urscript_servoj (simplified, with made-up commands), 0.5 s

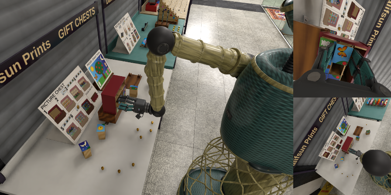R joints 114 -12 -3 124 22 97 101, 736 -240 155, 98 -22 1, -1 0 100, 55. Torso joints 704. Base. Camera 621 647 987, -3 -75 -66, -100 0 5
servoj([1.9975, -0.2072, -0.0556, 2.1701, 0.3889, 1.6899, 1.7633])
rq_move(130)
set_torso([0.704])
set_base([0.000, 0.000, 0.0000])

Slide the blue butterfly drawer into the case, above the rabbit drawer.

servoj([1.9966, -0.2086, -0.0491, 2.1819, 0.3943, 1.7043, 1.7639])
set_base([0.000, 0.000, 0.0002])
